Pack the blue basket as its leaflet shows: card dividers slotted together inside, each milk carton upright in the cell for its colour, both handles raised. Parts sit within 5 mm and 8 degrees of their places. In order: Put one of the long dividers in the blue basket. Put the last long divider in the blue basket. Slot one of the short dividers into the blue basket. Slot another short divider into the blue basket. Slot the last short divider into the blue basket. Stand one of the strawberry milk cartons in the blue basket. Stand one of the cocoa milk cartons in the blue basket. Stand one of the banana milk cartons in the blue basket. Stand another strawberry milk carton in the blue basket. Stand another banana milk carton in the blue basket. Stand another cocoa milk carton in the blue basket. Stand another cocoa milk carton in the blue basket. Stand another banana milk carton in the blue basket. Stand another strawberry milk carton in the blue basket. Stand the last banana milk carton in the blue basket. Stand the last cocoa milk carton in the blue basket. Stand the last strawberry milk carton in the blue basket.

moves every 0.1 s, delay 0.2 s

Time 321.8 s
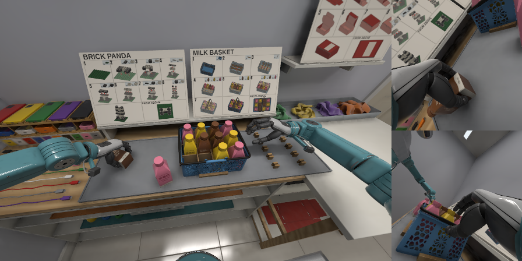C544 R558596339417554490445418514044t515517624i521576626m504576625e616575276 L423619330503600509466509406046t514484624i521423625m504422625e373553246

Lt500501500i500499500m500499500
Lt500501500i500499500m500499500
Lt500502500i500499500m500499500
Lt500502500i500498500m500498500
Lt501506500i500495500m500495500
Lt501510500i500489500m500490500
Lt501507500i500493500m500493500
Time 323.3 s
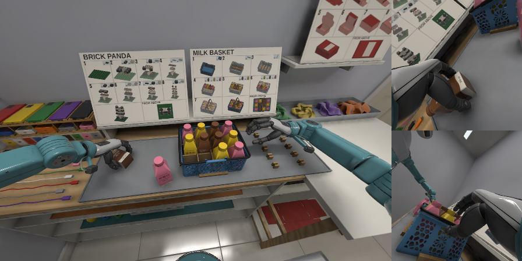C544 R558596339417554490445418514044t515517624i521576626m504576625e616575276 L422620330509600505467507406068t515495624i521412625m504412626e373552246

L489500506493501489500
L489500505493501489500
L490501504494500491500
L493501504495500492500
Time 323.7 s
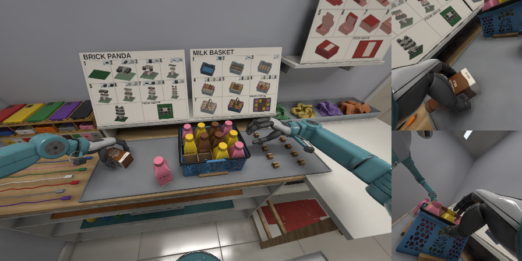C544 R558596339417554490445418514044t515517624i521576626m504576625e616575276 L418620332524597495466503406068t515495624i521412625m504412626e373553248

L495500503497501494500
L496500502498501495500
hold
hold
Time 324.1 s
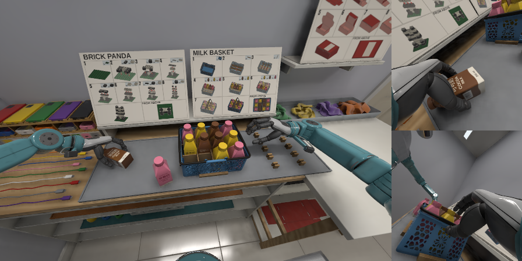C544 R558596339417555490445418514044t515517624i521576626m504576625e616575276 L415620333535593488465501406068t515495624i521412625m504412626e375556250

hold
Lt500494500i500505500m500505500
hold
Lt500494500i500505500m500505500
Lt500495500i500505500m500505500
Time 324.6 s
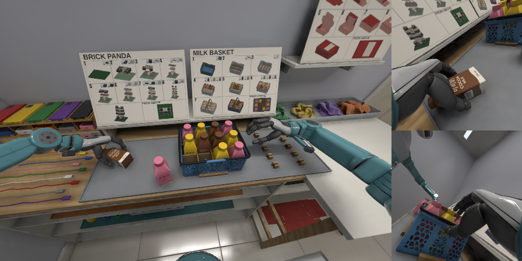C544 R558596339417554490445418514044t515517624i521576626m504576625e616575276 L415620333537592487465501406066t515494624i521413625m504412626e375556250

Lt500496500i500505500m500505500
Lt500496500i500505500m500505500
Lt500496500i500505500m500506500
Lt500501500i500505500m500506500
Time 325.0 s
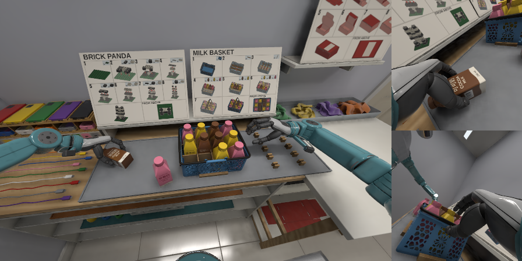C544 R558596339417554490445418514044t515517624i521576626m504576625e616575276 L415620333537592487465501406054t515488624i521419625m504418626e375556250

Lt500495499i500503499m500502499
Lt501482497i500510498m500505498
Lt502470494i500516497m500507497
L500500500t502469493i499518496m500509497
Lt502469492i499520496m500511497
L500497501
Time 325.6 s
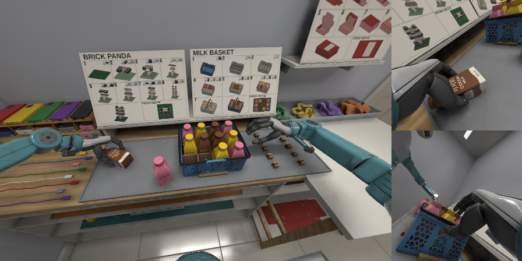C544 R558596339417554490445418514044t515517624i521576626m504576625e616575276 L415620333537592487465501406047t515485624i521423625m504423625e375556250

L500493501
L500489501t503470493
L500487499
L501487499500501502500
L502487500501502504500
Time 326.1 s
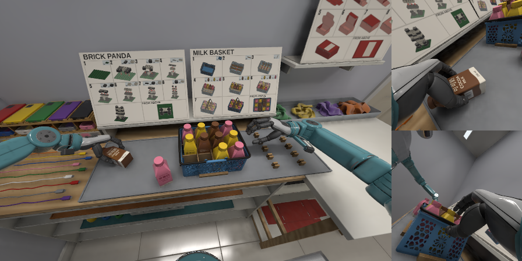C544 R558596339417554490445418514044t515517624i521576626m504576625e616575276 L415618333537592487465501406046t515484624i521423625m503423625e375555250

L503488501502503506500
L504489501503503507500
L504491500504504508500e499488501
L504492499504505509500
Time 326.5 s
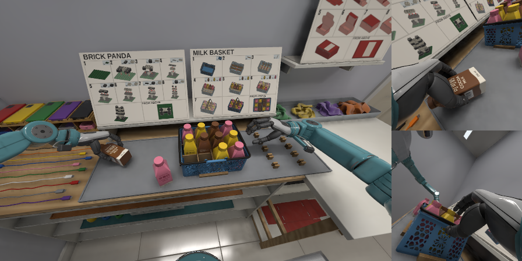C544 R558596339417554490445418514044t515517624i521576626m504576625e616575276 L415613333532594487463500407046t515484624i521424625m503423625e374553249

L505492499504505510500
L505494499505506511500
L506494500506506511500
L507495499506506511500
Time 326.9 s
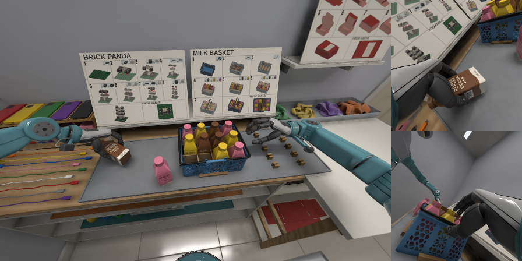C544 R558596339417555490445418514044t515517624i521576626m504576625e616575276 L417610333518598491457500410046t515484624i521424625m503423625e374548250

L507495499507507512500
L507496499508507512500
L507498499508507512500
L506499499508507513500
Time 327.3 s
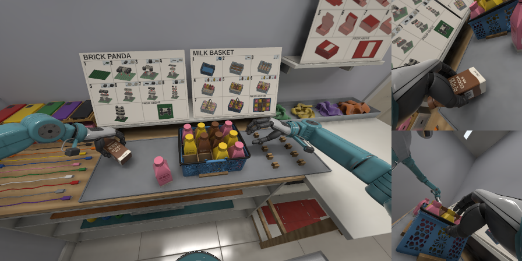C544 R558596339417554490445418514044t515517624i521576626m504576625e616575276 L419608334501600500448500414046t515484624i521424625m503423625e374546250

L506500499509507513500
L505500498509507512500
L506500497510508512500
L507500498510508512500
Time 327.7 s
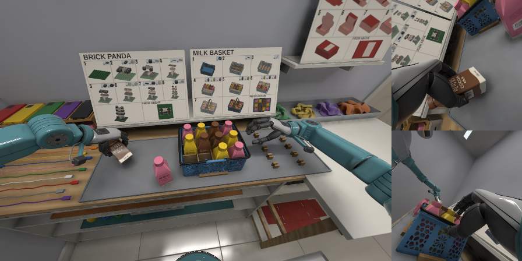C544 R558596339417554490445418514044t515517624i521576626m504576625e616575276 L421608334483598513440500420046t515484624i521424625m503423625e374545250

L507501498511507512500
L507501499511507512500
L506500499511508511500t501469492m501511498
L506500499511508511500
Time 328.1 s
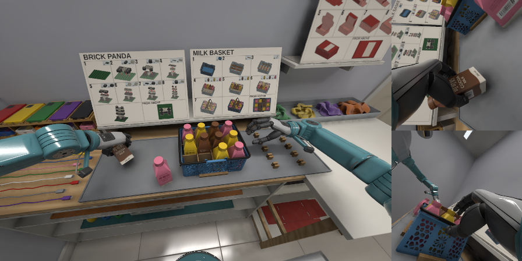C544 R558596339417554490445418514044t515517624i521576626m504576625e616575276 L423608334469590530431500427046t516484624i521424625m503423625e374547250

L505501499512507510500
L505502498512507510500
L504502498511507509500e500507497
L504502498511507509500e500507497
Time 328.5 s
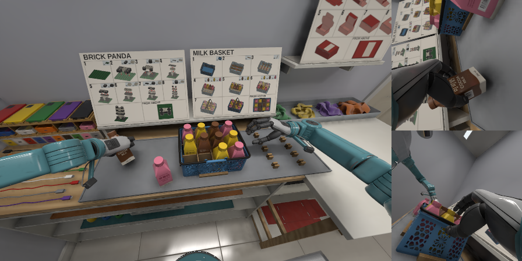C544 R558596339417555490445418514044t515517624i521576626m504576625e616575276 L425608334459578548424500435046t515484624i521424625m504423626e374551249

L504502499511506508500e500509496
L504503498511506507500
L504502498510506506500
L503503498509505506500
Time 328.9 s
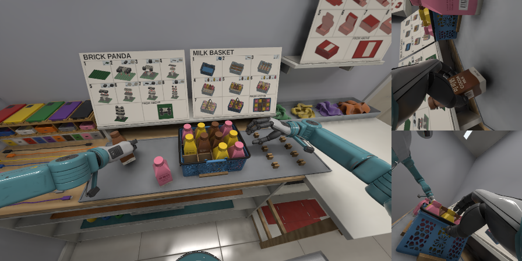C544 R558596339417554490445418514044t515517624i521576626m504576625e616575276 L426609334456563564418500443046t515484624i521424625m504423626e374554247

L502503499509504506500
L502503500508504505500
L503502500507504504500
L503501499507504504500
